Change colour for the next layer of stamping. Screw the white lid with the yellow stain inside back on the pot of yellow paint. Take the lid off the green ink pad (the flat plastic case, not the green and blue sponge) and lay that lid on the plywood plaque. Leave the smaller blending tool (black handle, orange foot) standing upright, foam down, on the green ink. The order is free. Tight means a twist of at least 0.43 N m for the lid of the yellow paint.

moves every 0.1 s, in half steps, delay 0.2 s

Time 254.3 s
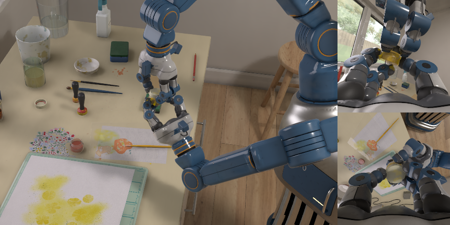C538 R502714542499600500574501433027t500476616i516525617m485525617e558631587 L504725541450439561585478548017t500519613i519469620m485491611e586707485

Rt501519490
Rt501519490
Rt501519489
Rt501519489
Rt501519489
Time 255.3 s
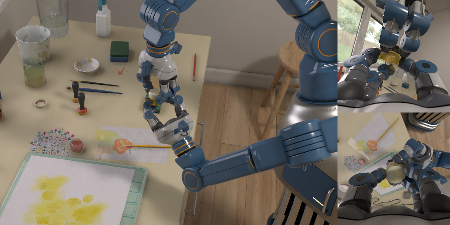C538 R502714542499600500574501432027t500476616i515525617m484525617e558631587 L504725541450439561585478548016t500518612i519469620m484491611e586707485

Rt501519489
Rt501519489
Rt501519489
Rt501519489
Rt501519489
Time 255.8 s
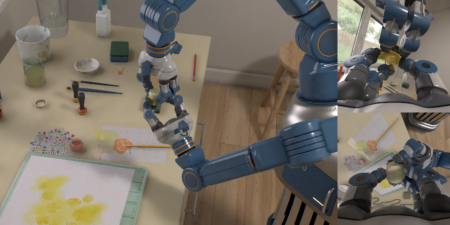C538 R502714542499600500574501432027t500476616i515525617m484525617e558631587 L504725541450439561585478548016t500518612i519469620m484491611e586707485

Rt501519489
Rt501519489
Rt501519489m506485493
Rt501519489
Rt501519489
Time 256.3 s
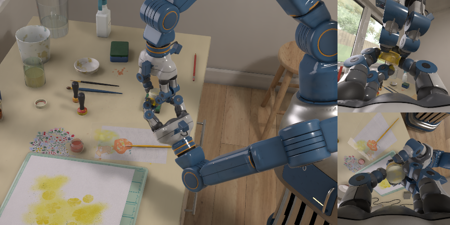C538 R502714542499600500574501432027t500476616i515525617m484525617e558631587 L504725541450439561585478548016t500518612i519469620m484491611e586707485

Rt501519489
Rt501519489
Rt501519489
Rt501519489
Rt501519489
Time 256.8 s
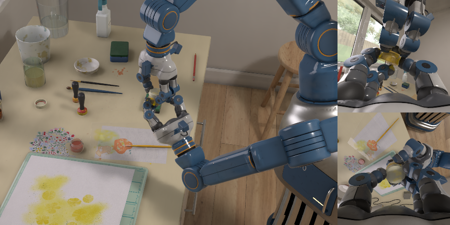C538 R502714542499600500574501432027t500476616i515525617m484525617e558631587 L504725541450439561585478548016t500518612i519469620m484491611e586707485

Rt501519489
R502498498500508498500t501519489i487481487
R502496498500514498500t501519489
R502496498500518500500t501519489
R502496498500516500500t501519489
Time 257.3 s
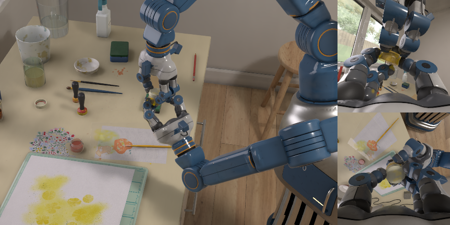C538 R502714542499600500572501431027t500476616i515525617m484525617e558631587 L504725541450439561585478548016t500518612i519469620m484491611e586707485

R502496498500510498500t501519489m506485493
R502498498498506498500t501519489
Rt501519490
R502496500t501519490
Rt501519490
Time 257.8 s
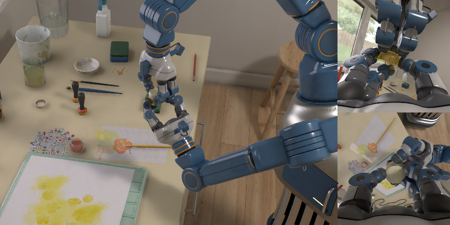C538 R502715541499600500565501424027t500476616i515525617m484525617e558631586 L504725541450439561585478548016t500518612i519468620m484491611e586707485

Rt501519489
hold
hold
hold
hold
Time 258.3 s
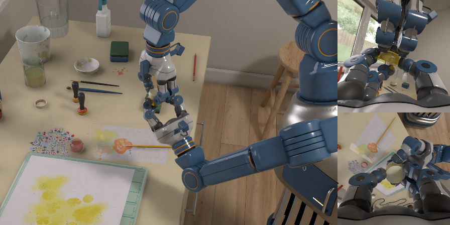C538 R502714542499600500565501424027t500476616i515525617m484525617e558631586 L504725541450439561585478548016t500518612i519468620m484491611e586707485

hold
hold
hold
hold
hold
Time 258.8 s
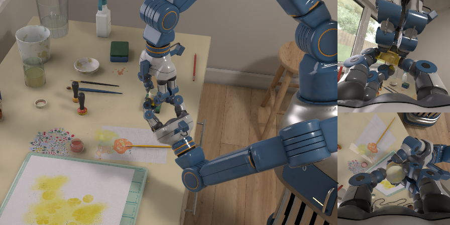C538 R502714542499600500565501424027t500476616i515525617m484525617e558631586 L504725541450439561585478548016t500518612i519468620m484491611e586707485

hold
hold
Rt501519490
Rt501519490
Rt501519490
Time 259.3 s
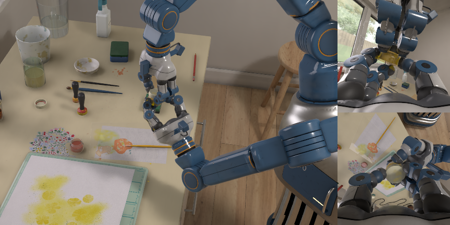C538 R502714542499600500565501424027t500476616i515525617m484525617e558631586 L504725541450439561585478548016t500518612i519468620m484491611e586707485

Rt501519489
hold
hold
hold
hold
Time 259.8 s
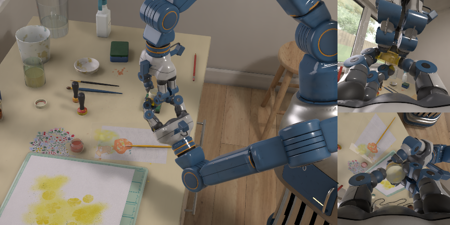C538 R502714542499600500565501424027t500476616i515525617m484525617e558631586 L504725541450439561585478548016t500518612i519468620m484491611e586707485

hold
Rt501519490
R502498498500504498500t501519490
R500498498500510498500t501519490
R500498498500514500500t501519489
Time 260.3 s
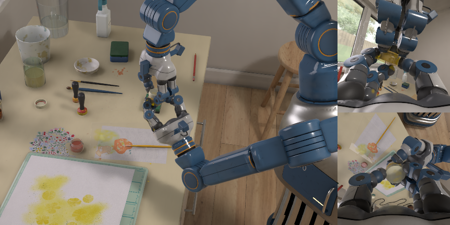C538 R502714542499600500565501424027t500476616i515525617m484525617e558631586 L504725541450439561585478548016t500518612i519468620m484491611e586707485

R500498498500516500500 Lt500488493i496527487
R500498500500514498500t501519489
Rt501519490
Rt501519490m506485493
Rt501519490
